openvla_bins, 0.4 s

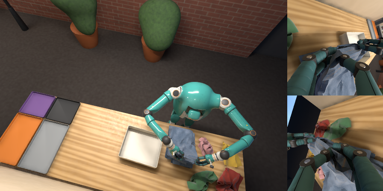R 326 542 1364, 60 74 32, -78 45 43, 0, tips 0 -9 146, 12 3 147, -12 8 148. L 458 576 1354, -79 43 43, -58 -74 -34, 0, tips 0 8 146, 12 -5 146, -12 -8 147. Base. Camera 2483, 5 -48 -87

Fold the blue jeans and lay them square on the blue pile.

135 88 96 94 117 133 0 128 128 128 128 128 128 128 128 128 134 90 96 90 119 131 0 128 128 128 128 128 128 128 128 128 128 128 128
